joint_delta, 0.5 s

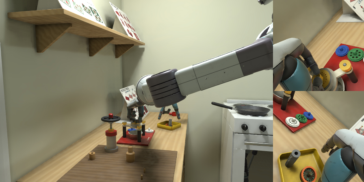R joints 83 76 -92 96 84 -29 -4, 658 -488 71, 0 0 -100, 92 40 0, 85, tips 22 -14 152, 21 129 153, 9 55 93. L joints 86 19 -87 87 37 -59 59, 781 -129 109, 6 -3 -100, -93 36 -7, 0, tips 24 -43 133, 27 -69 135, 9 -56 78. Torso joints 525. Base. Camera 282 1089 457, 37 -92 -12, -93 -37 -1

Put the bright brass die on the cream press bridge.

R500500500500500500500499t500501500i500500500m500500500 L501500494498499504504500t500494497i501505497m500500500 B500500500
